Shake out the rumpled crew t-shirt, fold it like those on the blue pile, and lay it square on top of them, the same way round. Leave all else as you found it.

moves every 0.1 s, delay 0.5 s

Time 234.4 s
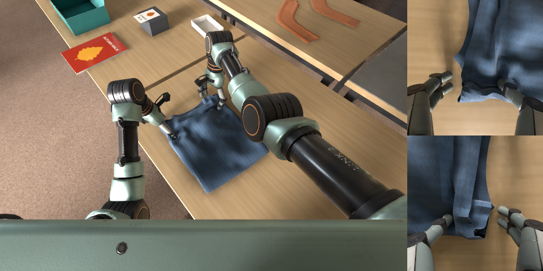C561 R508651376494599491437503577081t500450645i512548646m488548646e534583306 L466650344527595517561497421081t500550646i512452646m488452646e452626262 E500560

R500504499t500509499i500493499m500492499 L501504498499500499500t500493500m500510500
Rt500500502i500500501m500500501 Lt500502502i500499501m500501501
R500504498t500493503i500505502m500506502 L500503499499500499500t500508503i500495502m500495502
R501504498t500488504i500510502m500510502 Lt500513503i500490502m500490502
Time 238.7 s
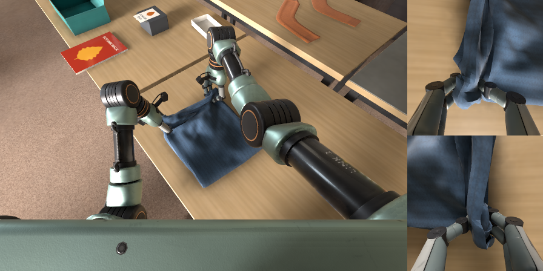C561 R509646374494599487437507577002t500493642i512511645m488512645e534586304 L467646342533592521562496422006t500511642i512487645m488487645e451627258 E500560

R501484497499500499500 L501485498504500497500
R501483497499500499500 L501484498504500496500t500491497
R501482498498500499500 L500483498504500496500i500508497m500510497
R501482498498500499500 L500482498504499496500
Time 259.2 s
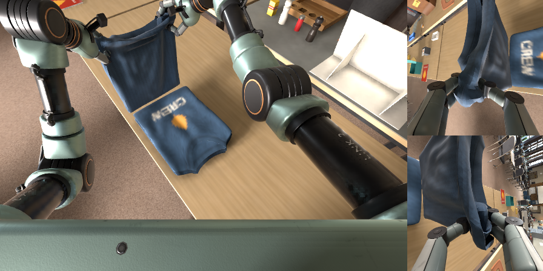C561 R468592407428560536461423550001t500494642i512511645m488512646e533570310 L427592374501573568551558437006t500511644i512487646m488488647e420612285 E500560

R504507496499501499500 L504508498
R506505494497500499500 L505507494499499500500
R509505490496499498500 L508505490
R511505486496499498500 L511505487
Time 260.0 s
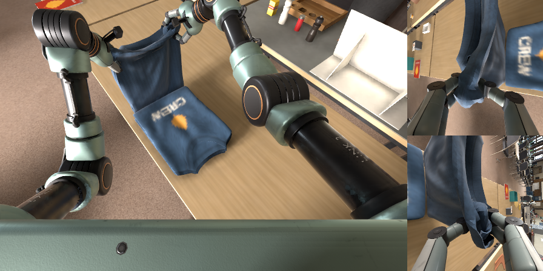C561 R472601408433563539459425552001t500494642i512511645m488512646e534573309 L430603375496578562552554434007t500511644i512487646m488488647e430615284 E500560

R513508484 L513508484499501499500
R513509483498499500500 L513509483499500498500
R513509483497499500500 L513509483499500498500
R513510484497499499500 L513510483499501498500
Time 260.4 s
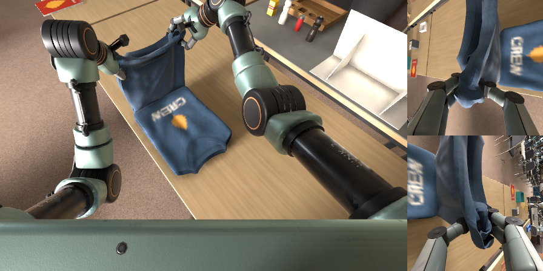C561 R477604403434567534456429555001t500494642i512511645m488512646e534580306 L435606370497579561553553434007t500511644i512487646m488488647e435618280 E500560

R513511484497499499500 L512510484501502498500
R512511484498498500500 L511511485502502497500
R511512485498498501500 L511512485502503496500
R510512485 L510512485503503495500
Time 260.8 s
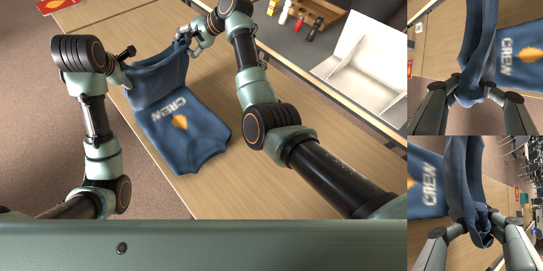C561 R481607397434568531455431556001t500494642i512511645m488512646e535589302 L439609364498580560553552433007t500511644i512487646m488488647e441621274 E500560

R511513485498499500500 L510513484503503495500
R511513485498499500500 L510513484503503495500
R511514485498498500500 L511513485503503496500
R511515485498498500500 L511514485503503496500
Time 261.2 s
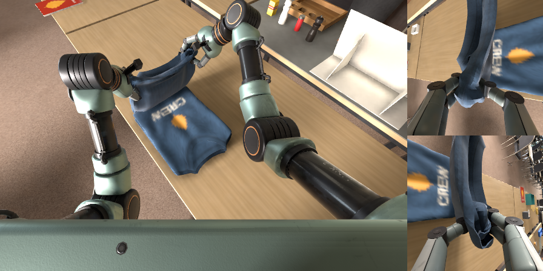C561 R486612391434570527453434559001t500494642i512511645m488512646e537596299 L444614358502579561554550432007t500511644i512487646m488488647e446625266 E500560

R511514485 L510514485503503496500
R511514485 L510514484503503495500
R511514485 L510514484503503495500
R511515484 L511514484503503496500
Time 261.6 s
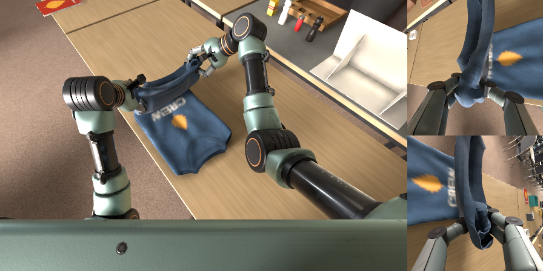C561 R491619384433570524453435559001t500494642i512511645m488512646e539602295 L449620351511576564555549432007t500511644i512487646m488488647e446629254 E500560

R511516484 L511515484504503496500
R511516484 L511515484504503496500
R510515485 L510514485503503496500
R510515486 L510514486503503496500
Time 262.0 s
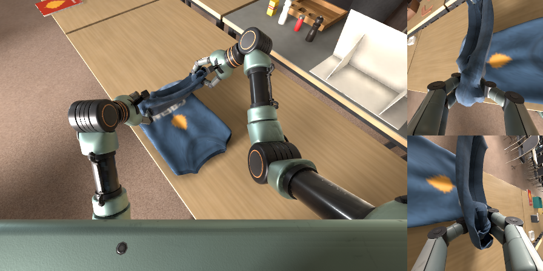C561 R496625378433571522452436560001t500494642i512511645m488512646e541608289 L454627345519573566555549432007t500511644i512487646m488488647e447630242 E500560

R510514487 L509514487504503496500
R509513487501501500500 L509514487504503496500
R509512488 L508513487503502497500
R508512488501501500500 L508512487503502497500
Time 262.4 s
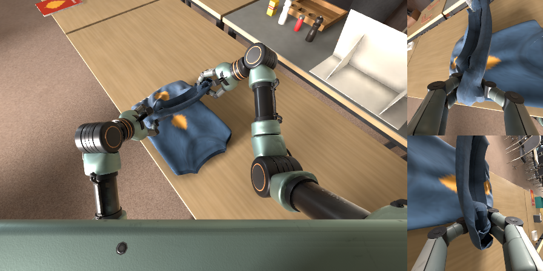C561 R500631373433571522452436560001t500494642i512511645m488512646e543614283 L458632340525568569555549432007t500511644i512487646m488488647e448630228 E500560

R508512489 L508512488503503497500
R508512489501501500500 L508511489504503497500
R508512489 L507511489504503496500
R507511490501500499500 L506511490503503496500
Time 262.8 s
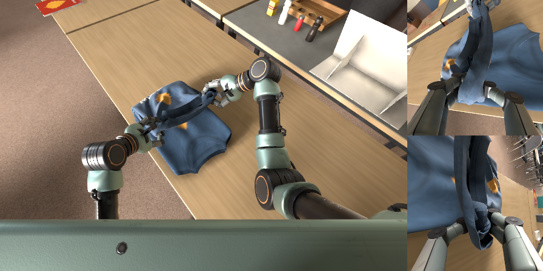C561 R504639367433571523452435560001t500494642i512511645m488512646e545619277 L462639334532563571554549432006t500511644i512488646m488488647e449628217 E500560

R504505494 L504506493
hold
hold
hold
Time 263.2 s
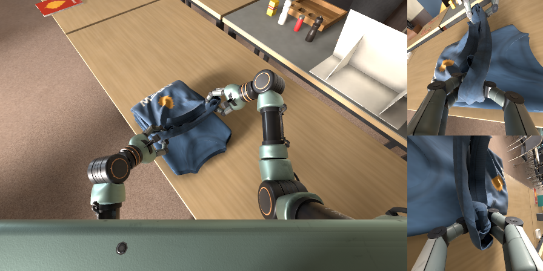C561 R507644363433570524453435559001t500494642i512511645m488512646e548622271 L465644330537559572554550432006t500511644i512488646m488488647e449625209 E500560

R500499499
hold
R499499500 L499499499
hold
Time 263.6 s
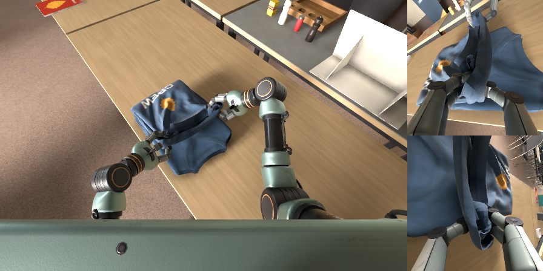C561 R510648360434571525452435559001t500494642i512511645m488512646e549624268 L468648327541555573554550432006t500511644i512488646m488488647e448624205 E500560

R499499500 L500499500
hold
hold
hold
hold
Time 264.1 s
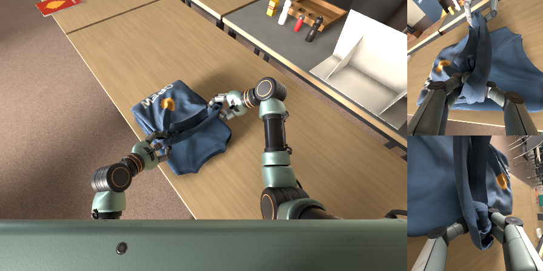C561 R509648360434571525452435559001t500494642i512511645m488512646e549624268 L467648327541555573554550432006t500511644i512488646m488488647e447624205 E500560

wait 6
R501504497501501500500 L501504497502500500500
R502509495 L502508496503501500500
R503511494 L502510495503501499500
R503510495501500500500 L502510495502501499500
R503510495501501500500 L502510495502502499500
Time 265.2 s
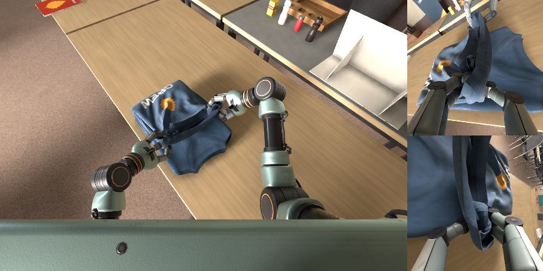C561 R509648360434571525452435559001t500494642i512511645m488512646e549624268 L467648327541555573554550432006t500511644i512488646m488488647e447624205 E500560

R503510496501501500500 L502509496503502500500
R502506497 L501506497
hold
hold
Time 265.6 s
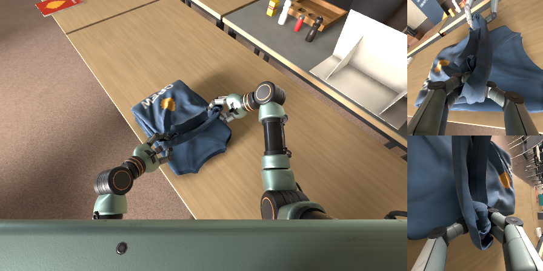C561 R510650359434570526453434559001t500494642i512511645m488512646e549625266 L468650326542553574554552433006t500511644i512488646m488488647e447623203 E500560

hold
hold
hold
Rt500516492i500485494m500484493 L501499499500500499500t500491497i500507498m500509497
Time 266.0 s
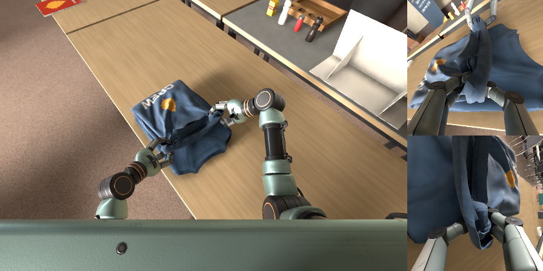C561 R511655358434570527453433558001t500494642i512511645m488512646e550626263 L469654325544550575553554434007t500512645i512488646m488488647e446622201 E500560

R500499499501500500500t500514493i500486495m500486494 L501499498t500492497i500506498m500508497
Rt500509496i500490497m500489496 Lt500495498i500504498m500506498
R501499498t500498500i500499499m500498499 L501499498t500501500i500499500m500500499
R501499498500501500500t500490503i500505501m500504501 L501499498t500505500i500496500m500497499
R501499498t500489503i500506501m500505501 L501499497t500505500i500496500m500497499
R501498498t500487503i500509501m500508501 Lt500508500i500493500m500494499
R502498497500500499500t500493501i500505500m500505500 L500498498501501499500i500495500m500495500
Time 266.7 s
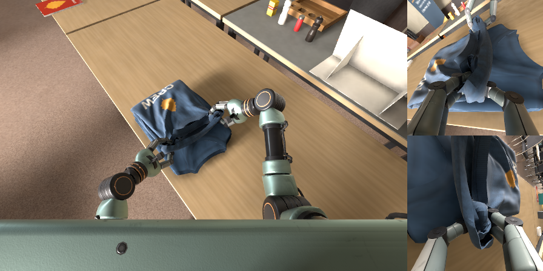C561 R511655358434570528453433558001t500493642i512511645m488512646e550626263 L469655325544549575553553434007t500512645i512488647m488487647e446622201 E500560

Rt500494500i500506500m500506500 L501498498t500508500i500494500m500493500
R501498498t500498500i500503500m500503500 L501498497t500504500i500496500
R502498497501500500500t500495500i500506500m500506500 L501498497t500504500i500495500m500495500
R503498497t500497500i500504500m500504500 L501498497t500503500i500495500m500496500
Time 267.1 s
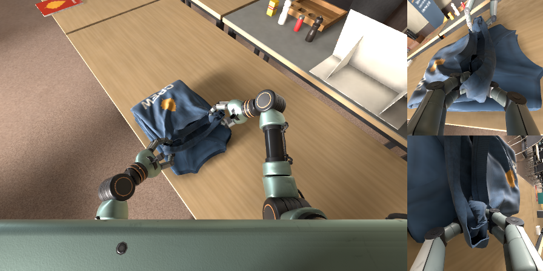C561 R511655358434570529454433558012t500485645i512514646m488515646e550626262 L469655324544549575553553434015t500517645i512485647m488484647e446622201 E500560

R502498497t500494500i500506500m500506500 L501498497t500504500i500494500m500495500
R502497498500501499500t500496500i500503500m500503500 L501498497
R502497497t500492500i500506500m500506500 L500498497501501499500t500505500i500495500m500495500
R502497497t500494500i500503500m500503500 L500498496
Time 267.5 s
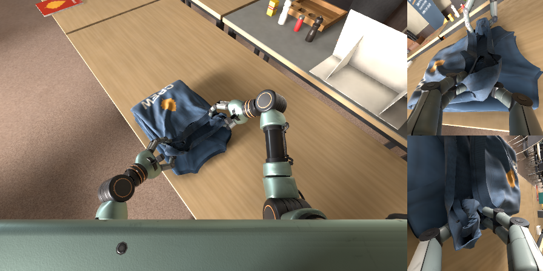C561 R512655357435570529453433558026t500477646i512521646m488521647e550626262 L469654323545549575553553434029t500524646i512479647m488478646e446622200 E500560

R502498497t500492500i500507500m500507500 L501498496t500506500i500494500m500495500
R503498497i500504500m500503500 L501498496t500503500i500496500
R505497498500501499500t500493500i500505500m500504500 L500497495t500503500i500496500m500496500
R506496499t500493500m500503500 L498496494499499500500t500503500i500497500m500497500
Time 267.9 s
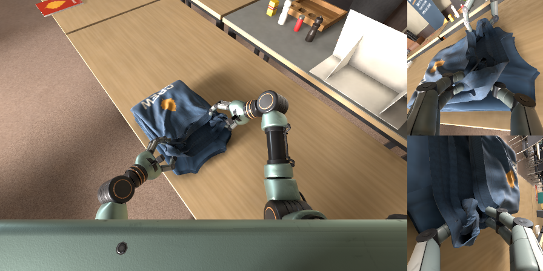C561 R513654356436571530453433558037t500473646i512527647m488527647e550627261 L470654322545548575553553434039t500529646i512472647m488472646e447621199 E500560

R508494500501501499500 L496494492498499501500t500502500
R511492501501501499500t500495500i500502500m500503500 L494494490498499501500t500502500i500498500m500498500
R514491502500501498500t500501500m500502500 L492492488498499500500
R516490504i500502500m500502500 L490491487498499500500t500502500m500498500
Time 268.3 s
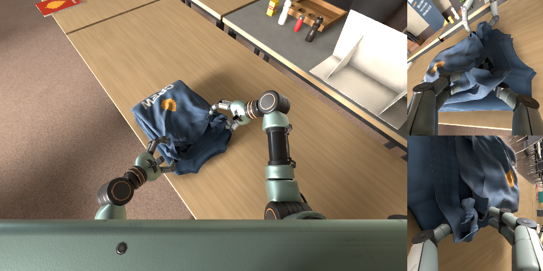C561 R514653355436571530453433558048t500467645i512532647m488532647e551627260 L470653321546547575553553434049t500534646i512468647m488468647e446620198 E500560

R517489505500501499500 L489491486498499501500i500499500
R518488505500501499500t500501500i500502500 L488491485499499501500i500498500
R519488505500501498500m500501500 L488490484499499501500m500499500
R518489504i500501500 L489490485499499501500i500499500
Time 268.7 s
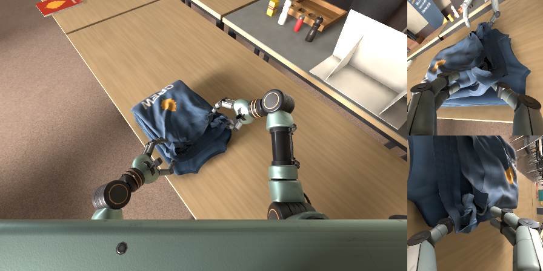C561 R517651355438572531453434559059t500460645i512535647m488535647e553627260 L468651318545550574553552433055t500537646i512464647m488465646e445619195 E500560

R511492502 L493493491
L497497496
hold
hold
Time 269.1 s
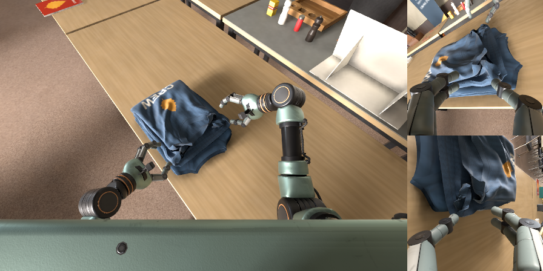C561 R524648357439573532453435559058t500461646i512537647m488537647e560627263 L464648313543552574554551433057t500538646i512464647m488463646e435616190 E500560

hold
R501499499
hold
hold
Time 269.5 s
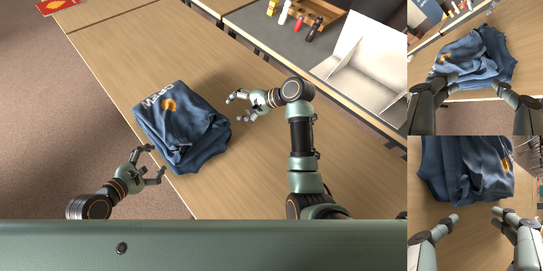C561 R530644359441574532452436560059t500461646i512538647m488537647e564626265 L461645309542553573554551433058t500538646i512463647m488463646e427612187 E500560

R492499502496500498500m500499500 L501498504496499499500
R484499504492499496500t500504500i500497500m500497500 L501496508492499498500t500496500i500503500m500503500
R479498506491499495500t500503500m500498500 L501495510491499497500t500497500
R480499506491499495500t500505499i500496499m500496499 L501496510491499497500t500496500i500504500m500503500
R482498504490499495500t500502500i500498500m500498500 L502497509491498498500t500497500i500503500m500503500
R485498503490499496500t500504500i500497500m500496500 L503497508491498498500t500495499i500504499m500504499
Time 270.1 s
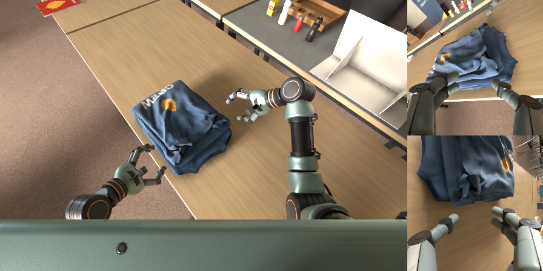C561 R530644359441574532452436560059t500461646i512538647m488537647e564626265 L460645309542554573554550432058t500538646i512463647m488463646e427612187 E500560

R486498502491499496500t500501500m500498500 L504497508491499497500t500487497i500510498m500510498
R486498502491498495500t500504500i500497500m500497500 L504498508491499497500t500496500i500505500m500504500
R487498502491498495500t500501500 L504498508491499498500t500498500i500502500
R489498501491499496500t500504500i500498500m500497500 L505498507491499498500t500495500i500505500m500504500
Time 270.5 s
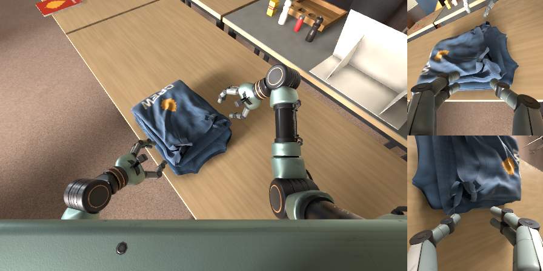C561 R523644361445581522448446566053t500465645i512535646m488535647e555622273 L461644312543560567557540428053t500535646i512465647m488465646e427617194 E500560

R492499500491499496500t500501500i500498500m500498500 L506499507491499498500t500500501i500500501m500500501
R493499499491499495500t500504500i500497500m500497500 L506499506491499498500t500495500i500504500m500504500
R494500498492499496500t500499500i500499500m500499500 L506500506493499498500t500503501i500499501m500500501
R494502497494500496500t500499500i500499500 L506502505495500499500
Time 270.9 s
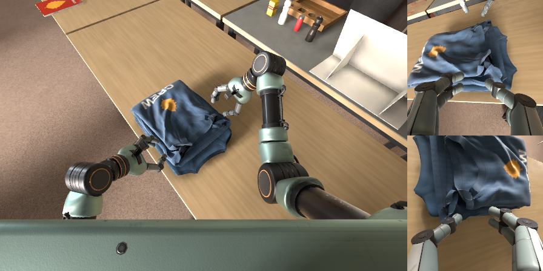C561 R515644363451587507442462572046t500468645i512532646m488531646e547617281 L463644317544568559560526425037t500527644i512472646m488472646e429623204 E500560

R496505496496500496500m500501500 L507505505496500500500i500499500
R496508496496500496500 L508507505496500500500
R497511497496500497500 L508510505497500500500
R497512498496500497500 L507512505497500500500
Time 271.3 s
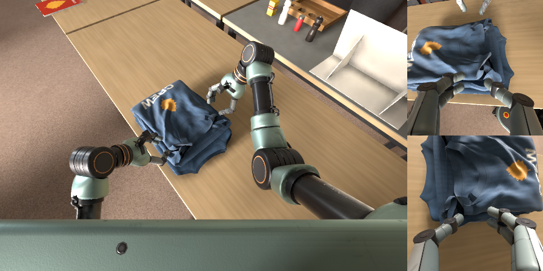C561 R512644362457590494439476576041t500471645i512529646m488529646e543610288 L465644320545574550562515423033t500524645i512474646m488474646e435628214 E500560

R497514498496500496500 L507513505496500500500
R497513498496500496500 L506512505496500501500
R499508498 L504508503
hold
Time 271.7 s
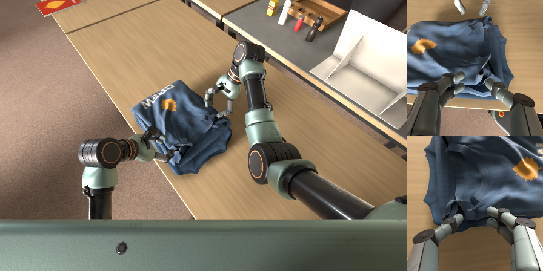C561 R510647361462592488438485577043t500470645i512529646m488529646e541608290 L468646322546576546562509422036t500527645i512474647m488473647e442629220 E500560

hold
hold
hold
hold
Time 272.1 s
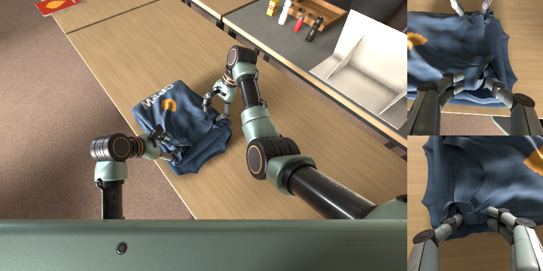C561 R509653361467593482437493578043t500470645i512529646m488529646e540605292 L471652324545579542562505422036t500527645i512474646m488473647e448629224 E500560

hold
hold
R500499499 L501499499
Rt500503500i500497500m500497500 Lm500501500
R500500498t500506499i500495499m500495499 L501500498t500495499i500504499m500505499
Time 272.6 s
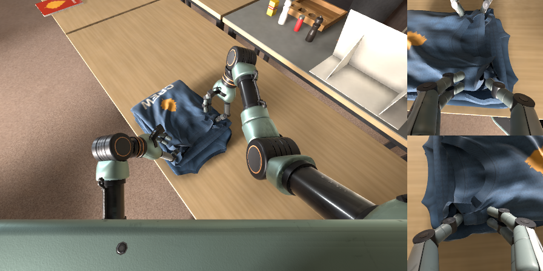C561 R509653361467593482438493578043t500470645i512529646m488529646e539605292 L471652324545579542562506422036t500527645i512474646m488473647e449629224 E500560

R500501498t500514497i500490498m500489498 L501500498t500488497i500509498m500509498
R500502497t500522492i500483495m500482495 L502500497501499499500t500480493i500515496m500516495
Rt500524490i500481494m500481494 L502499497t500476490i500519494m500520494
R500500497t500518493i500484495m500484495 L502499497t500481492i500517495m500517495
R501500497t500509498i500491498m500490498 L502500498t500489496
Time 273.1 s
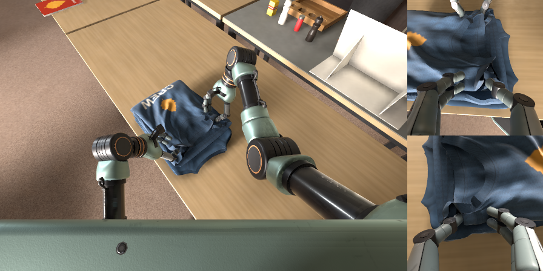C561 R509653361467593482438493578040t500471645i512528646m488528646e539605292 L471652324545579542562506422036t500527645i512474646m488474647e449629224 E500560

Rt500504501i500494500m500493499 L502500498t500493499i500508499m500506499
R502499497t500505499i500493499m500492498 L502500498
R502499497t500506498i500492498m500491497 L501499497m500507498
R502500496t500510496i500489496m500489496 L501499497t500490496i500511496m500509497
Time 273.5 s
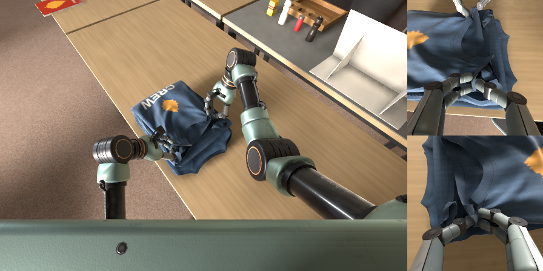C561 R509654360467593482438493578000t500494637i512511641m488511642e539606292 L472653324546578543563506422000t500506638i512490642m488491642e450629223 E500560

Rt500512494i500487495m500487495 L501499498500501499500m500510497
R502499497t500514493i500486494m500486494 Lt500487493i500514494m500512495
Rt500515493i500485494m500484494 L500500499501500500500t500484491i500516493m500514493
Rt500515492i500485493m500484493 L501500499i500517493m500515493
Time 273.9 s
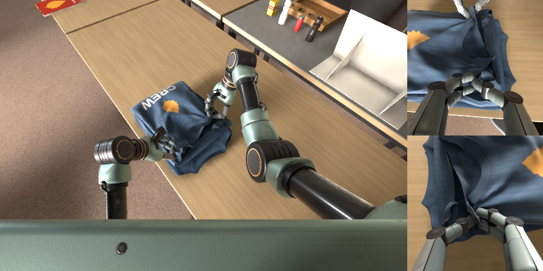C561 R509655359467593482438493578000t500494640i512510643m488510643e539606291 L472653323546578543563506422000t500505640i512490644m488492643e452629222 E500560

Rt500515492i500484493 Lt500483491
Rt500516491m500483492
L500499499t500483490i500517492m500515493
Ri500483492 Lt500483490
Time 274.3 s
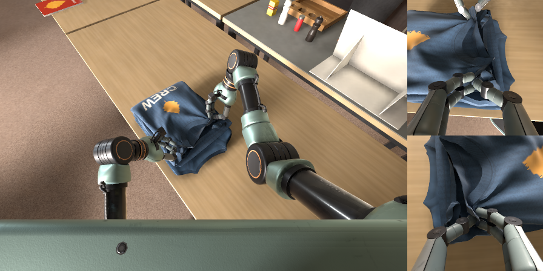C561 R510655358467593482438493578000t500495640i512509644m488509644e539607290 L472653323547578542562505422000t500505641i512491644m488493644e451629222 E500560

Lt500482490
hold
Rt500517491 Li500518491
Lt500482489m500516492
Rm500483492
Rt500517490m500482492
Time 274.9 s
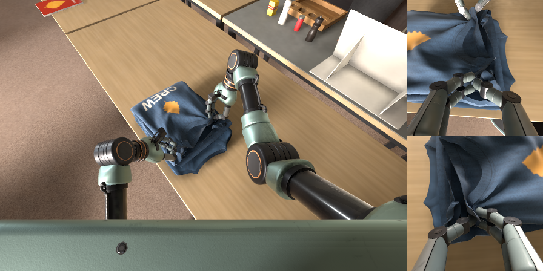C561 R510655358467593482438493578000t500495642i512509645m488509645e539607290 L473653323546578543562506422000t500504642i512491645m488494645e452628221 E500560

Ri500482492
hold
Rm500482491
Ri500482491
Rt500518490
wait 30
R502495498501500501500 L501496498500500499500
R503491497503500503500 L501492496501500498500
R504490496504500503500 L501491495502500498500
R504490496504500503500 L500492494502500498500
R504492496503500503500 L501494494501500498500
R504495496503500503500 L501495495501500498500
R505497495503500502500 L502497495502500498500
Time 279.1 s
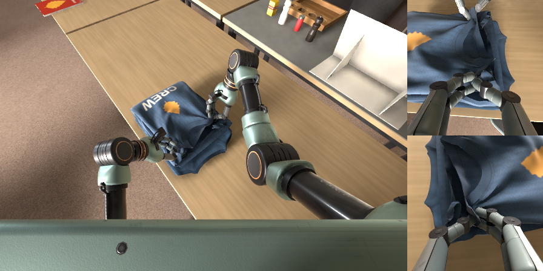C561 R510654358466592483438491578000t500495642i512509645m488509645e540608290 L473652322547577543562505422000t500504642i512491645m488494644e451628221 E500560

R505498495503500502500 L502499494502500498500
R504499495503500502500 L502500493502501498500
R505499495503500502500 L502499493502500498500
R505500494503500502500 L502500493502500498500
